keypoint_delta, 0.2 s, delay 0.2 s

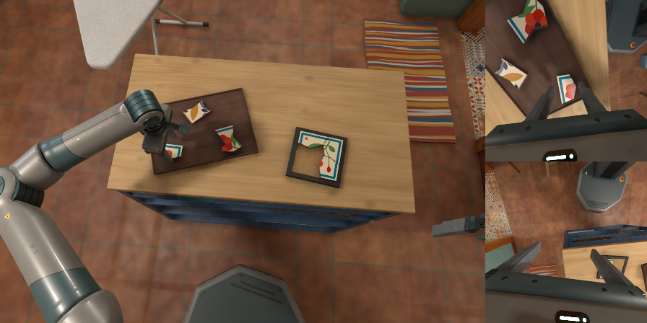R 481 695 37, 0 100 0, -94 0 33, 128. L -226 914 330, 0 100 0, -13 0 -99, 62. Camera 1831, 0 95 30, 100 0 0

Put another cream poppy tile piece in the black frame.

R501500500 L487509499498500500498500500
